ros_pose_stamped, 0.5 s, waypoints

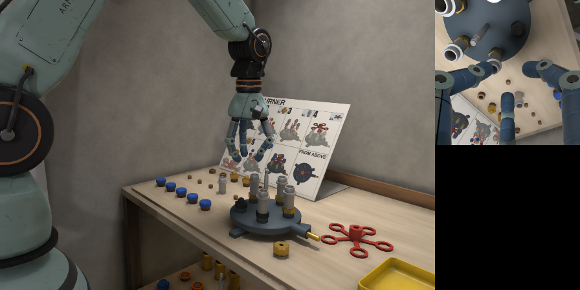R 463 6 175, 1 1 -100, -46 89 1, 40, tips 0 -28 147, 24 14 147, -25 14 146. Camera -91 -538 379, 63 74 -23, 76 -65 0
pose: {position: {x: 0.4626, y: 0.0057, z: 0.1752}, orientation: {x: -0.236, y: 0.972, z: 0.004, w: 0.005}}
gripper: {position: 0.0401}
thumb: {thumb_x: 0.0000, thumb_y: -0.0275, thumb_z: 0.1468}
index: {index_x: 0.0244, index_y: 0.0138, index_z: 0.1465}
middle: {middle_x: -0.0247, middle_y: 0.0144, middle_z: 0.1463}

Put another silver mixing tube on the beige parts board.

pose: {position: {x: 0.4290, y: -0.0755, z: 0.1424}, orientation: {x: -0.263, y: 0.965, z: 0.002, w: -0.003}}
gripper: {position: 0.0403}
thumb: {thumb_x: 0.0000, thumb_y: -0.0281, thumb_z: 0.1469}
index: {index_x: 0.0250, index_y: 0.0139, index_z: 0.1465}
middle: {middle_x: -0.0248, middle_y: 0.0146, middle_z: 0.1463}
